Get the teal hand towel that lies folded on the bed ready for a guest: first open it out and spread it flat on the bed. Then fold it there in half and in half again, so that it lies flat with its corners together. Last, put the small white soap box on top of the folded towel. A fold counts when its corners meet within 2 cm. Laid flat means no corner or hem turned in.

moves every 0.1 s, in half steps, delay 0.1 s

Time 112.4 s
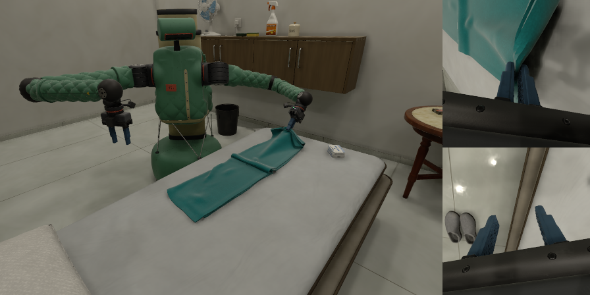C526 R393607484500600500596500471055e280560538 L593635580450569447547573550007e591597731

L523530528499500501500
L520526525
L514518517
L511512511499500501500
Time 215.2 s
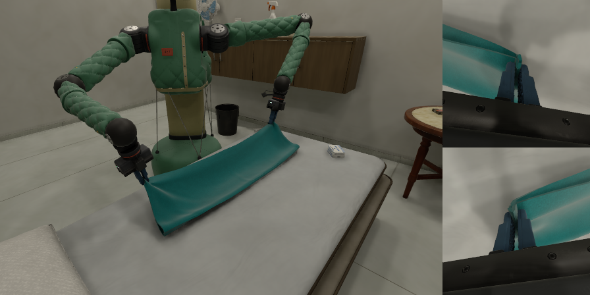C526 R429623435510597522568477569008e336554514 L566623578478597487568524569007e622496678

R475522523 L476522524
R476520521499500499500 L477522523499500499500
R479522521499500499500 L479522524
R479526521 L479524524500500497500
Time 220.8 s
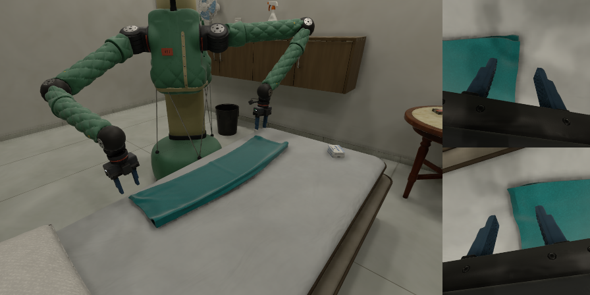C526 R409637446507599508569490572056e313560525 L555637596493599493578510562055e624502671

R501500501496500496500 L501496499499506499500
R500500503492498492500 L501496496501510499500
R499502504487496487500 L506496494501518499500
R499504504484494484500 L510498490500524497500
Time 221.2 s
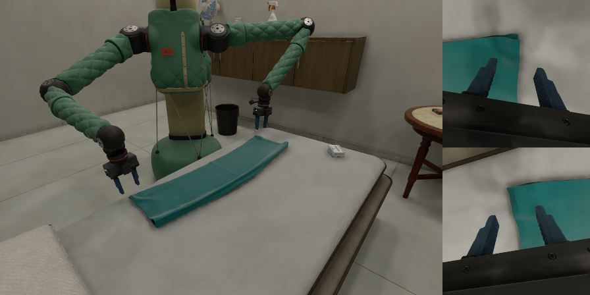C526 R409638446511599504568490573056e311561526 L555637595493600493581509557055e624502671

R500508508483494480500e466514525 L513496490501528496500
R501506510480492477500 L511496489501530496500
R501504507480492477500 L510496487501530496500
R501504507480492477500 L510494487501530496500
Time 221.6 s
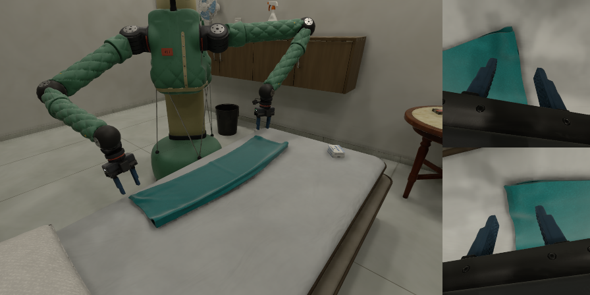C526 R410639448525596491562491578056e303563532 L558637593495600495592507539055e625502669

R501504507477494477500 L511494489501530496500
R500506508477494477500 L513494490500532497500
R500504508480492477500 L513494490500530497500
R500502506480492477500 L513494490501530496500
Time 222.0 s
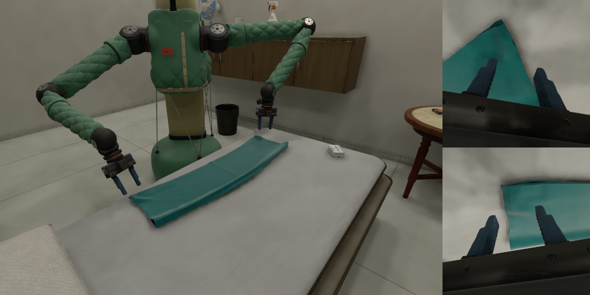C526 R410641449541589478557494582056e294568541 L561636590496600497599504516055e625502668

R501504507479494476500 L511494489501530496500
R500502508480494477500 L510494487501530496500
R501500510482494479500 L508494489501528496500
R501500507482494482500 L508496492501524496500
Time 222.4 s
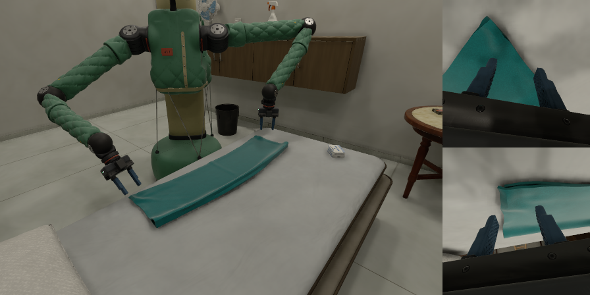C526 R411642451556577469551497586056e288573549 L563635587499600499600501494055e625503666

R500500506486496486500 L508496494500520497500
R500500503490498490500 L506494494501514499500
R499498501494498494500 L504494496500508500500
R499498501
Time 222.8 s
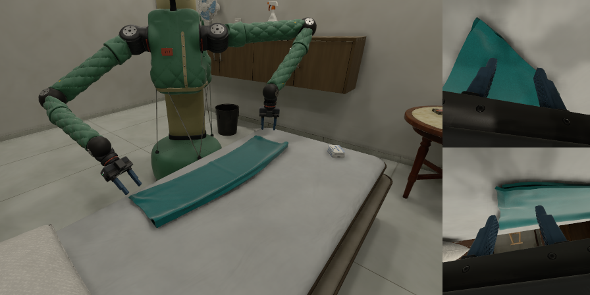C526 R411643452564568464549501587056e285577554 L565635586500600500598500480055e625503665

hold
L499498501
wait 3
R501498501
hold
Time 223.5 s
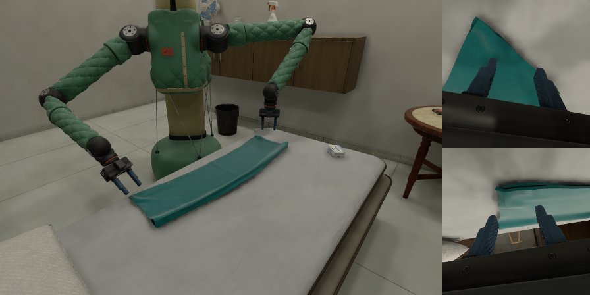C526 R411642451564568464548501587056e285577555 L565635586500600500598500480055e625503665

hold
hold
R506492506500500500496 L500496497500504500496
R513486513501502501500 L504496493500508500500
R523478523503502503500 L508494489499514499500
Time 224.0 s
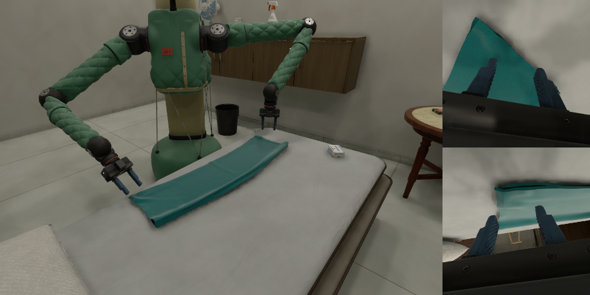C526 R412642452564568464548501587056e285577555 L565635585500600500598500479055e625503665

R531474528501502504500e508496489 L511492489499518499500
R540468534503504506500 L513488487500522500500e499510499
R547464544504504507500 L513488484500526500500
R552466552506504508500 L514490483500530500500
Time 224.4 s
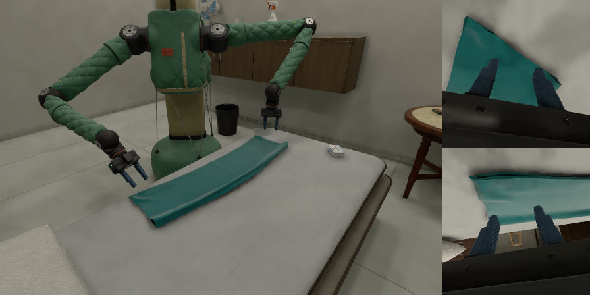C526 R418637458561570464551501586052e286576553 L568633583500600499594500466051e625503666

R558468558506506508500 L514492483500532500500
R562476559506506508500 L513494482500534500500
R566484561506504508500 L513494484500532500500
R566492561 L513496484499530499500
